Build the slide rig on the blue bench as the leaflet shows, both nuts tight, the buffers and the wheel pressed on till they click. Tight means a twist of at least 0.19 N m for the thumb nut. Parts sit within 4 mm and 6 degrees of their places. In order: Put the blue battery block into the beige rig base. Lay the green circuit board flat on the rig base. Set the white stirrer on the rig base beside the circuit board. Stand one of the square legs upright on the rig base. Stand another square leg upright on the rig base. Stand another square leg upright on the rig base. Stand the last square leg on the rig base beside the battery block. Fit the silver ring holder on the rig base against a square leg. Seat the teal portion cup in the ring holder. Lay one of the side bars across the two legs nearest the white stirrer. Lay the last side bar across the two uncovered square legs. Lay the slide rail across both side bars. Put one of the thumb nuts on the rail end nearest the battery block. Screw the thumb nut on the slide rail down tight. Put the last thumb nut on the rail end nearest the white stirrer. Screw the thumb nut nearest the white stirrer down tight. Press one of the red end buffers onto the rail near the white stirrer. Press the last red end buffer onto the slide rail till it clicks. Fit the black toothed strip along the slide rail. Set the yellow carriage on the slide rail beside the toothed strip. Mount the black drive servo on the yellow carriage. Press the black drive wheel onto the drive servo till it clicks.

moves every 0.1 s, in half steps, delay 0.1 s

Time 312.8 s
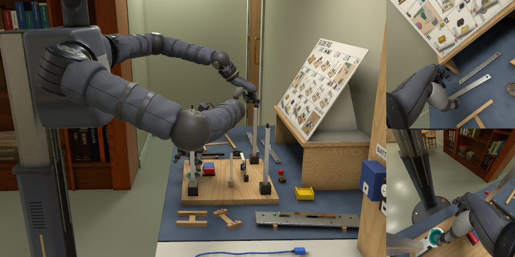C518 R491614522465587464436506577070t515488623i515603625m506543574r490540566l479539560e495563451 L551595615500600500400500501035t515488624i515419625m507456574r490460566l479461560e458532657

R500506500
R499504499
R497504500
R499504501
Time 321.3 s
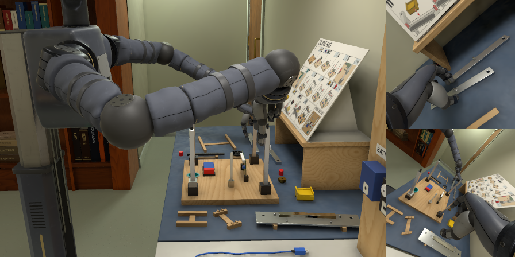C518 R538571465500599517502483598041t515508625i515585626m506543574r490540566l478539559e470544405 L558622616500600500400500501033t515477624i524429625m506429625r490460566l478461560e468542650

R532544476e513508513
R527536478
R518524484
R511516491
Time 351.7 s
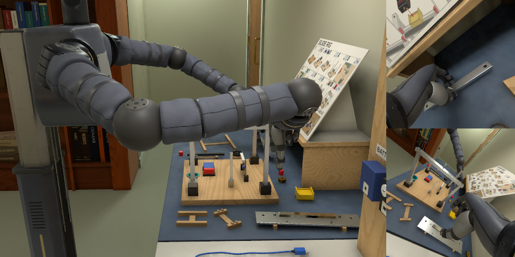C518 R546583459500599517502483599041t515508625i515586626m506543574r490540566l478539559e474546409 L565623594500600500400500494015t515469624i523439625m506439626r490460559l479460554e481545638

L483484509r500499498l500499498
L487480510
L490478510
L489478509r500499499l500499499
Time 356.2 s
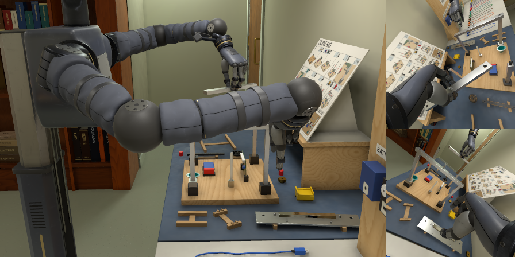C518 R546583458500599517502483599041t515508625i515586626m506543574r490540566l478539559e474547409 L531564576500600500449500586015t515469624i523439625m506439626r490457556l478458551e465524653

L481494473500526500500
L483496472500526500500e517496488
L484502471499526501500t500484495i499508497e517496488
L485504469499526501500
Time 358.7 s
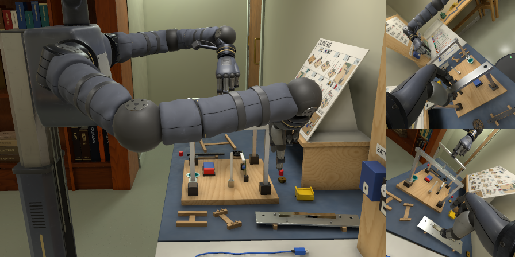C518 R546583458500599517502483599041t515508625i515586626m506543574r490540566l478539559e474546409 L522570556501600499505501600015t515469624i524439625m506439626r490457556l478458551e478528643

L501500499499498499500
hold
L501500499499498499500
L501500499
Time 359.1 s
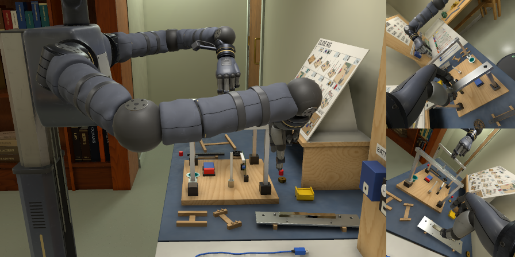C518 R546583458500599517502483599041t515508625i515586626m506543574r490540566l478539559e474546409 L523570555503600498503502600015t515469624i524439625m506439626r490457556l478458551e478528643

hold
L500500500
hold
hold
L500500500
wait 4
L500500500
L497502500t502483495
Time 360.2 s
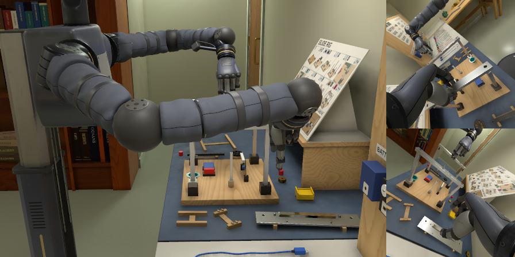C518 R546583458500599517502483599041t515508625i515586626m506543574r490540566l478539559e474546409 L523570555503600498503502600015t515469624i524439625m506439626r490457556l478458551e478528643

L497504500
L500504500
L500504500
L500506500
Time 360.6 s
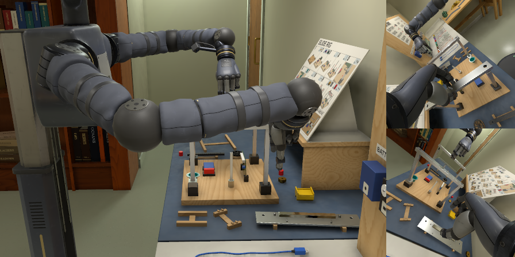C518 R546583458500599517502483599041t515508625i515586626m506543574r490540566l478539559e474546409 L523571555503600498503502600015t515469624i524439625m506439626r490457556l478458551e478529643

hold
L500504500
L500504500
L500504500e499494501
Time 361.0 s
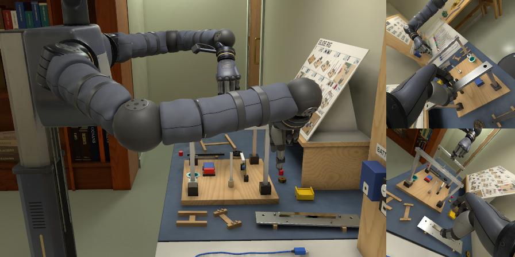C518 R546583458500599517502483599041t515508625i515586626m506543574r490540566l478539559e474546409 L523572555503600498503502600015t515469624i524439625m506439626r490457556l478458551e478529643

hold
L499500501
hold
hold
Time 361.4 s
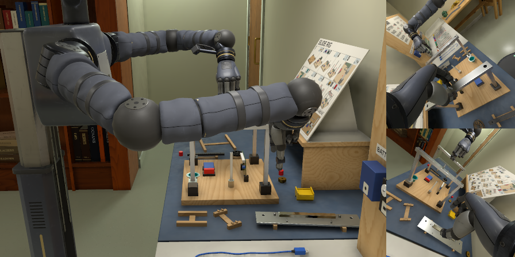C518 R546583458500599517502483599041t515508625i515586626m506543574r490540566l478539559e474546409 L523573555503600498503502600015t515469624i524439625m506439626r490457556l478458551e478528643

L500500500
hold
L500502500
L500504500
L500506500
L500504500
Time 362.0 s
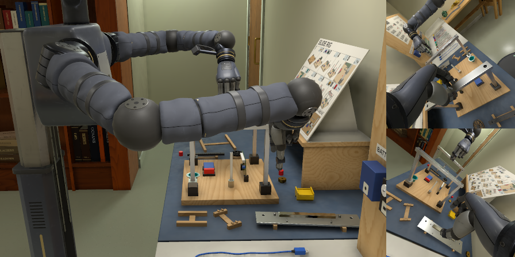C518 R546583458500599517502483599041t515508625i515586626m506543574r490540566l478539559e474546409 L523574555503600498503502600015t515469624i524439625m506439626r490457556l478458551e478529643

L499504499
L499504499
hold
L500500500
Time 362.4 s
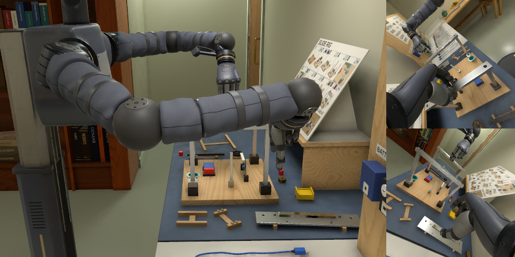C518 R546583458501599517502483599041t515508625i515586626m506543574r490540566l478539559e474546409 L523575555503600498503502600015t515469624i524439625m506439626r490457556l478458551e478529643

hold
L500500500
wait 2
Lt501492498i500504499m500505498
Lt500499500i500501500m500501500
Lt500501500i500498500m500498500
Lt500502500i500497500m500497500
Lt500503500i500496500m500496500
Lt500507500i500492500m500491500r500501502l500501501
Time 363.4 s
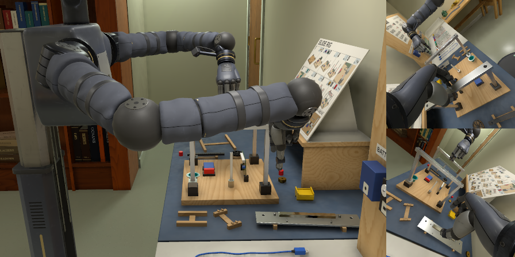C518 R546583458500599517502483599041t515508625i515586626m506543574r490540566l478539559e474546409 L523575555503600498503502600022t515472625i524436625m506436626r490457556l478458551e478529643

Lt500507500i500492500m500491500r501503503l500500503
Lr500502506l500501503
Li500497500r500501504l501502506
Lm500499499r500500503
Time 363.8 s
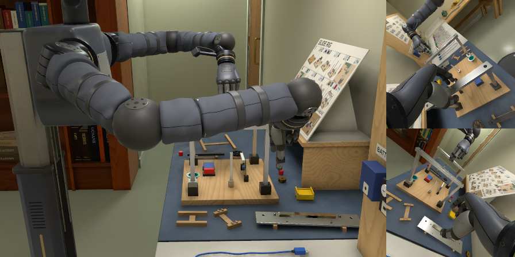C518 R546583458501599517502483599041t515508625i515585626m506543574r490540566l478539559e474546409 L523575555503600498503502600037t515479625i524428625m506427626r490460561l478460555e478529643

Lr500500502l500500503
Lr500500502l500500502
Lr500500502
Lr500500502
Lr500500502
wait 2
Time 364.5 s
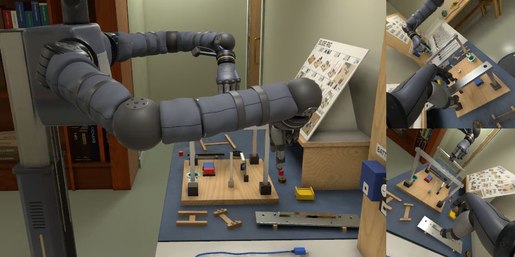C518 R546583458501599517502483599041t515508625i515586626m506543574r490540566l478539559e474546409 L523575555503600498503502600037t515479625i524427625m506427625r490460566l478461559e478529643

Re500510500 L500494500
L500486500
L500478500
L501474501500498500500
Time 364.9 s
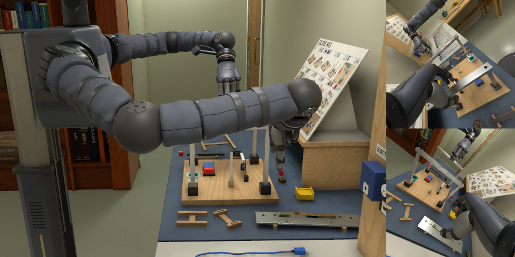C518 R546582458500599517502483599041t515508625i515585626m506543574r490540566l478539559e474547409 L523572555503600497503502600037t515479625i524427625m506427625r490460566l478461559e478529643

L500472500
L499472499
L499476499
L499480499
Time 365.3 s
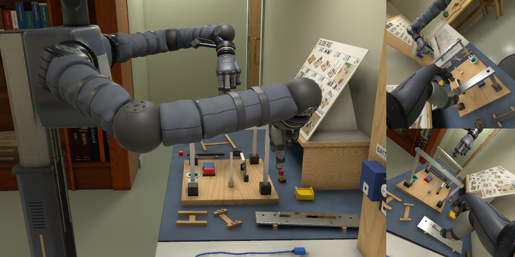C518 R546583458501599517502483599041t515508625i515586626m506543574r490540566l478539559e474547409 L523566555503600497502502600037t515479625i524427625m506427625r490460566l478461559e478527643

L500484500
L499488501
L499494501
hold
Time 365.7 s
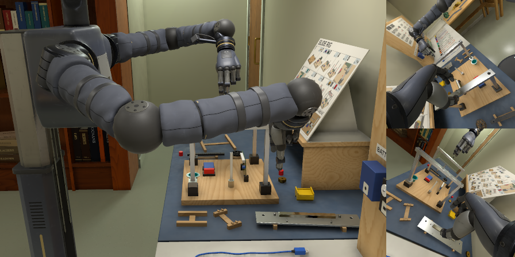C518 R546583458500599517502483599041t515508625i515586626m506543574r490540566l478539559e474547409 L523564555503600497502502600037t515479625i524427625m506427625r490460566l478461559e478526643

hold
L500498500
R500502500e499494499 L500490500e500488500
Re497488500 L500480500e500478500
Re497482500 L500472500e500472500
